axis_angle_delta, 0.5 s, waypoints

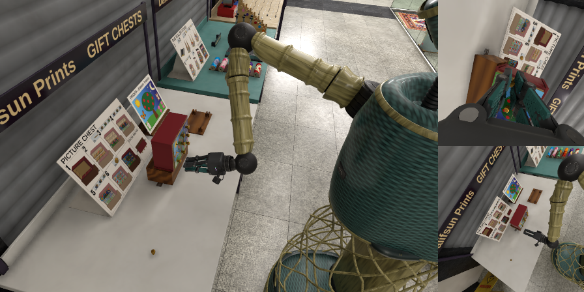R 699 -185 148, 94 -20 -29, 29 -2 96, 9. Base. Camera 621 647 987, -3 -75 -66, -100 0 5

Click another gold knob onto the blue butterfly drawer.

position: 1.2 -4.7 0.8; rotation: -0.09 -0.99 -0.06 15.9; gripper: 0.0
base: 0.0 0.0 0.0
